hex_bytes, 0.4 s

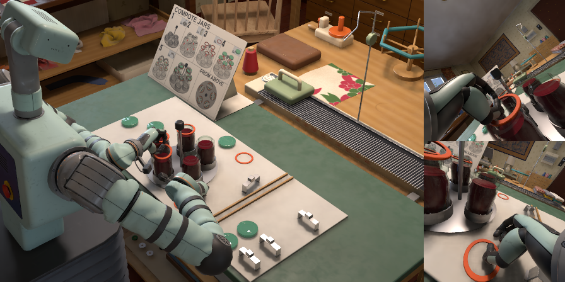R -72 1189 1305, -27 90 33, 77 0 64, 9, tips 15 24 90, 15 55 91, 5 36 63. L -156 1068 1421, 46 72 51, -31 67 -67, 0, tips 16 -31 90, 16 -44 92, 6 -38 53. Base. Camera 1195, -1 60 80, 100 1 0

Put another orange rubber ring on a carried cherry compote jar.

8057FF7F5800800800E167FA80B7F38008008008008008007DA8178268057C6839FFF800800800800800800800800800800800800
